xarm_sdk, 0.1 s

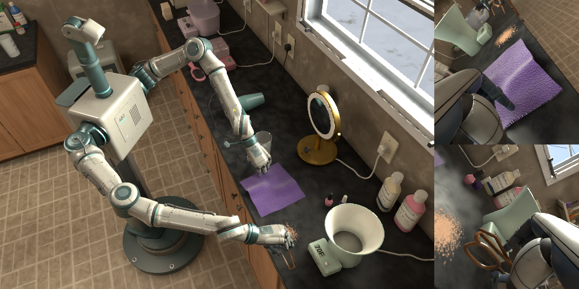R 830 -220 81, 51 -8 -86, 70 63 35, 17, tips 15 19 122, 15 69 122, 7 32 70, -8 29 64, -17 31 56. L 632 77 20, 6 5 -100, -82 58 -2, 42, tips 15 9 122, 21 -58 122, 6 -36 87, -8 -31 78, -19 -32 71. Camera 915 -683 1135, -34 57 -75, 91 40 -11
right.set_servo_cartesian([829.6, -220.4, 80.6, 157.6, 22.2, 123.1])
right.set_gripper_position(154)
right.move_thumb(14.9, 18.9, 121.9)
right.move_index(15.2, 69.5, 122.5)
right.move_middle(6.9, 32.2, 70.1)
right.move_ring(-8.1, 28.6, 64.3)
right.move_little(-17.2, 30.9, 56.5)
left.set_servo_cartesian([632.5, 77.4, 20.4, -178.9, 4.5, -125.2])
left.set_gripper_position(380)
left.move_thumb(14.7, 9.5, 121.8)
left.move_index(21.0, -58.0, 121.9)
left.move_middle(6.1, -36.2, 87.1)
left.move_ring(-8.4, -31.3, 78.5)
left.move_little(-18.7, -32.4, 71.1)

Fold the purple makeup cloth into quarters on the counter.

right.set_servo_cartesian([829.4, -220.4, 81.0, 157.6, 22.2, 123.1])
right.set_gripper_position(13)
right.move_thumb(15.4, 29.9, 119.9)
right.move_index(16.5, 58.9, 120.6)
right.move_middle(6.9, 32.2, 69.9)
right.move_ring(-8.4, 28.7, 62.5)
right.move_little(-16.6, 30.9, 57.3)
left.set_servo_cartesian([636.4, 75.6, 40.5, -179.1, 5.2, -125.0])
left.move_thumb(14.7, 9.9, 121.7)
left.move_index(20.9, -57.7, 122.6)
left.move_middle(6.1, -36.1, 87.1)
left.move_ring(-8.4, -31.1, 78.2)
left.move_little(-18.3, -32.5, 71.1)
